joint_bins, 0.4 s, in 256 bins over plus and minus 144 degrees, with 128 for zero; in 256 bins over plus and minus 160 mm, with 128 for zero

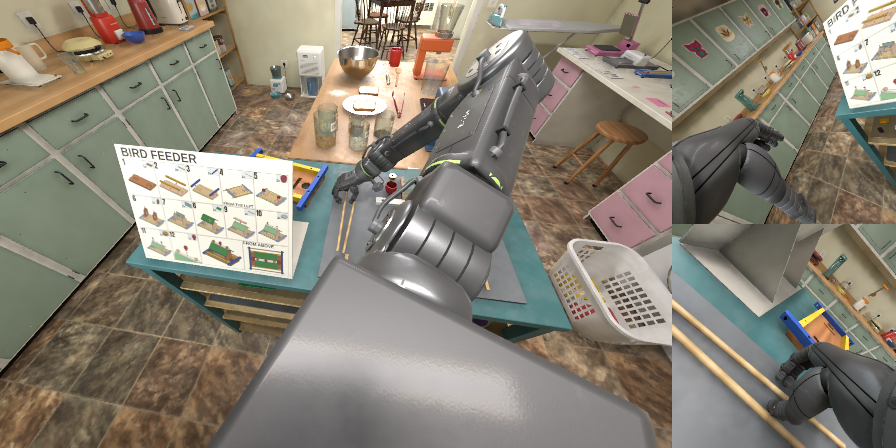R joints 17 108 -70 100 0 20 78, 321 -528 21, 0 0 -100, 93 37 0, 24, tips 12 21 104, 20 58 105, 5 58 105, -9 34 55, -18 33 50. L joints 92 62 -96 125 43 -56 64, 532 171 192, 25 -7 -97, -93 25 -26, 81, tips 13 10 103, 18 -89 104, 3 -90 105, -11 -90 102, -24 -88 86. Torso joints 753. Base. Head -60 52. Camera 90 -66 557, 31 -53 -79, -87 -50 0

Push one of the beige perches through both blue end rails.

128 127 128 127 128 128 128 77 128 128 128 128 128 128 128 128 128 128 128 128 128 128 128 128 128 128 128 128 128 128 255 128 128 128 128 128 128 128 128 128 128 128 128 128 128 128 128 128 128 128 128 128
